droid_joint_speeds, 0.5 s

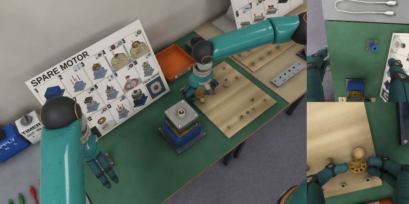R joints 116 67 -85 94 98 -82 -10, 561 -211 2, 0 0 -100, 48 88 0, 36, tips 0 -27 129, 12 26 131, -12 26 131. L joints 132 64 -82 74 -73 101 25, 596 225 172, 0 0 -100, 97 -25 0, 126, tips 0 76 146, 12 -74 147, -12 -74 147. Torso joints 356. Base. Camera 277 262 778, 44 -36 -82, -75 -65 -11

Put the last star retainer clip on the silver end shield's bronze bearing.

[0.00, 0.00, 0.00, 0.00, 0.00, 0.00, 0.00, 0.82, 0.000, 0.011, 0.000, 0.000, -0.017, 0.000, 0.000, -0.013, 0.000, 0.00, 0.00, 0.00, 0.00, 0.00, 0.00, 0.00, 0.00, 0.000, 0.000, 0.000, 0.000, 0.000, 0.000, 0.000, 0.000, 0.000, 0.000, 0.000, 0.000, 0.000]
